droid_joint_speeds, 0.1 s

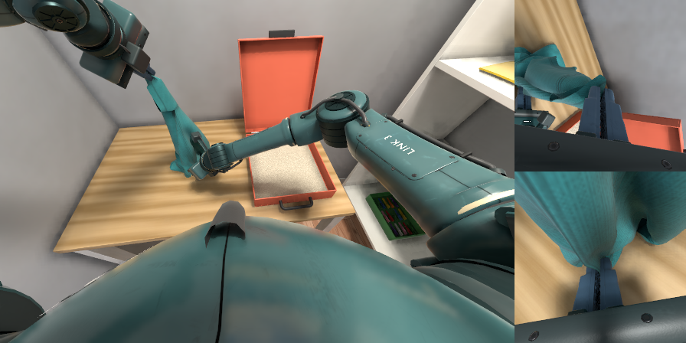R joints 81 -1 -117 76 -138 30 64, 519 156 39, 46 52 -72, 75 -66 0, 3. L joints 123 47 -107 114 71 -71 -51, 540 182 361, 71 0 -71, 60 -53 60, 3. Torso joints 415. Base. Camera 103 -10 535, 60 -8 -80, -13 -99 0

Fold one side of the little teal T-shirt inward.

[0.00, 0.01, 0.00, 0.02, -0.01, 0.00, 0.01, 0.99, 0.00, -0.02, 0.00, 0.01, 0.00, -0.01, 0.02, 1.00, 0.000, 0.000, 0.000, 0.00]
